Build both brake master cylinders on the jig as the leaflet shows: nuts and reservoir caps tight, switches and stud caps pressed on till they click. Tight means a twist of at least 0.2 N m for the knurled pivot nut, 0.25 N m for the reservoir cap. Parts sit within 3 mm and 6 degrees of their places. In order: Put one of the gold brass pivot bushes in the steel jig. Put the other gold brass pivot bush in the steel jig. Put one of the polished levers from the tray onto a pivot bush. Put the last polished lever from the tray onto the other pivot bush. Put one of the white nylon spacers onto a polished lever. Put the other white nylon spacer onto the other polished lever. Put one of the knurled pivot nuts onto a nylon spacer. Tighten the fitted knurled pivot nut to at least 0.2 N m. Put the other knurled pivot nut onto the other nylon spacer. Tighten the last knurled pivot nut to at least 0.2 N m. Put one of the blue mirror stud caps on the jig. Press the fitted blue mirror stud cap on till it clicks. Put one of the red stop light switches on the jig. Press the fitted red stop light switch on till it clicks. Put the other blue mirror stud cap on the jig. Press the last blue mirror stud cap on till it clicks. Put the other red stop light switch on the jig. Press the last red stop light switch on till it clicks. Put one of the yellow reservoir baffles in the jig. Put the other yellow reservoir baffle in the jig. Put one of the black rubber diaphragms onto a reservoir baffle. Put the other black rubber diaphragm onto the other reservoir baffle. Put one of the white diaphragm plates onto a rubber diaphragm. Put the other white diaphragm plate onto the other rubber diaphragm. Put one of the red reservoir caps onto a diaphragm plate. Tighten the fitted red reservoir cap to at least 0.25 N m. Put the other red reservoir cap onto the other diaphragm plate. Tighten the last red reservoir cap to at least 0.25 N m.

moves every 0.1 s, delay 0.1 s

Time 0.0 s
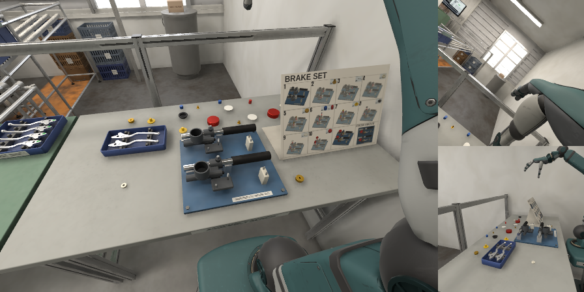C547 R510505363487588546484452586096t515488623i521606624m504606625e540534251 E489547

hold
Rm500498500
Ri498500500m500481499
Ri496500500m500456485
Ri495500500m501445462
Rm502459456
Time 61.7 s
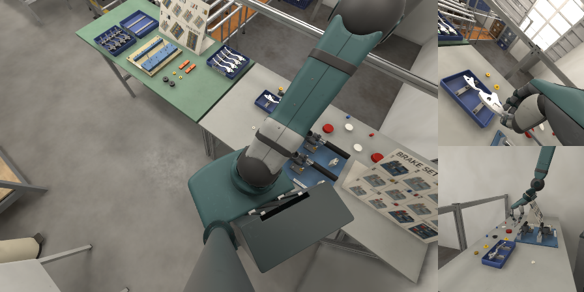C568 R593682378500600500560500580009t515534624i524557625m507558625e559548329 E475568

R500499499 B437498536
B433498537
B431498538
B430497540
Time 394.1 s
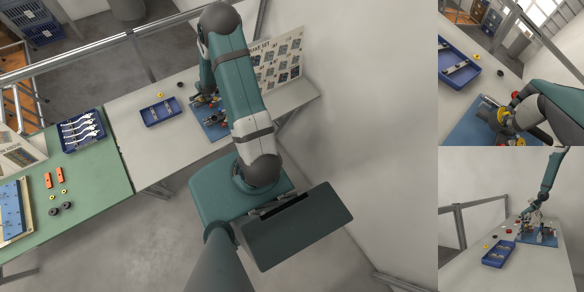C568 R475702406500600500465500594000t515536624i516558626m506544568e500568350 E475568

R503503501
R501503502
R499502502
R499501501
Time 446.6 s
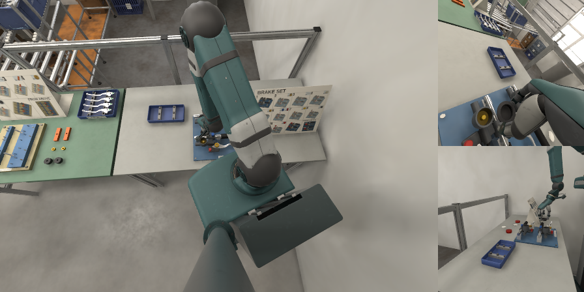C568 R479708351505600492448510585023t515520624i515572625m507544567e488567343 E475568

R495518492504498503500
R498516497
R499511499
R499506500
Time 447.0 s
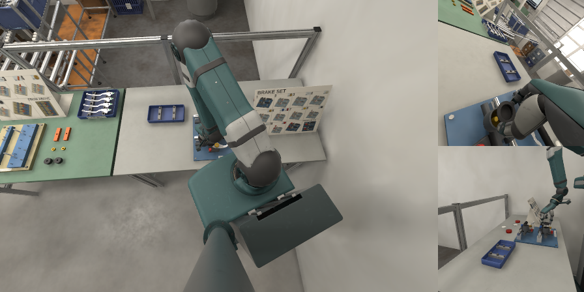C568 R478715348502600497445504583023t515520624i515572625m507544567e483576346 E475568

hold
hold
hold
R501501499
R503502499
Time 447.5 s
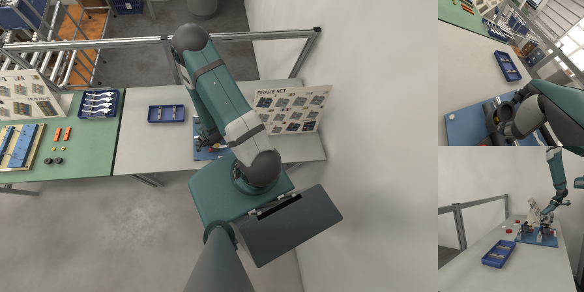C568 R477716348502600497445504583023t515520624i515572625m507544567e483577346 E475568

R503504499500501500500
R502505499
R501505500
R500504500
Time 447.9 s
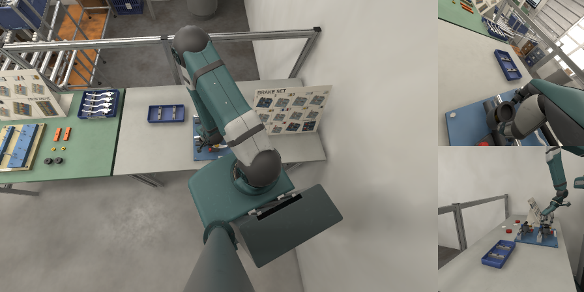C568 R478718348502600497446504584023t515520624i515572625m507544567e483579348 E475568

R500504500
R500504500
R500504500
R500504500
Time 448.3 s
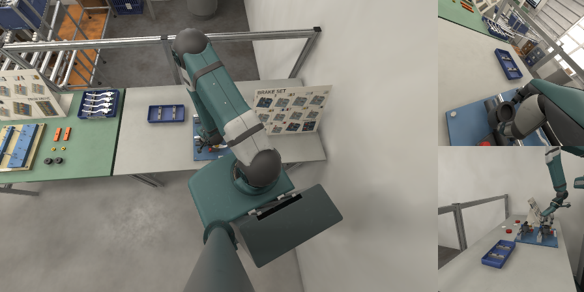C568 R478720348502600497446504584023t515520624i515572625m507544567e482581348 E475568

R500500500
hold
hold
hold
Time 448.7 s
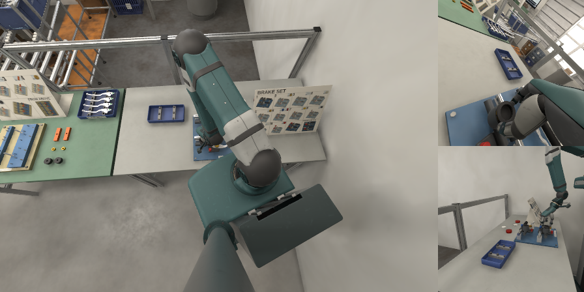C568 R478720348502600497446504584023t515520624i515572625m507544567e482581348 E475568

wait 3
R501500500
R501500501
R500501501
R499501500
R499501499
R499501498500499500500
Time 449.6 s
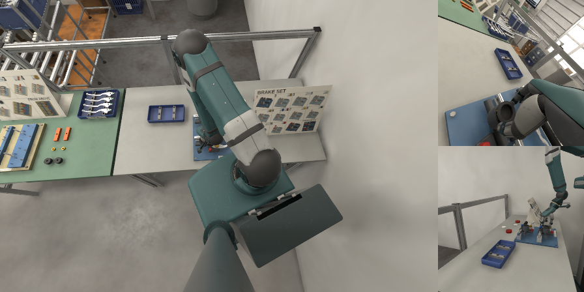C568 R478720348502600497446504584023t515520624i515572625m507544567e482581348 E475568

R500502498
R501502498500500500500t499506499i501495500
R502503498
R503503499
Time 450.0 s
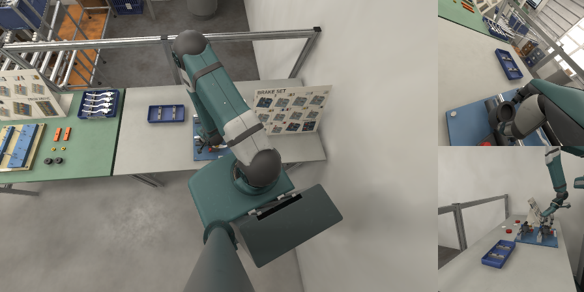C568 R478720348502600497445503584022t514521624i515572625m507544567e482582348 E475568

R500500500500500500500
hold
hold
hold
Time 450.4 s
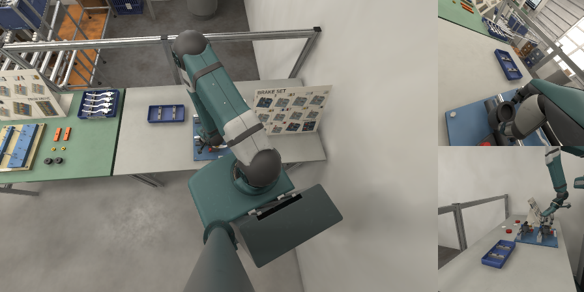C568 R478720348501600498445502584022t514521624i515572625m507544567e482582348 E475568

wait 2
R500497500
R500494500
R499495500t502504499
R499497500
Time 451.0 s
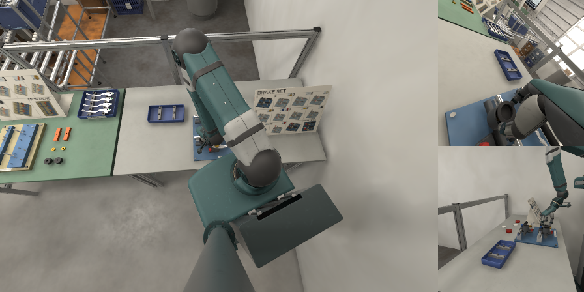C568 R478718348501600498445503584022t514521624i515572626m507544567e482580348 E475568

hold
hold
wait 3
R501500500
R503501500
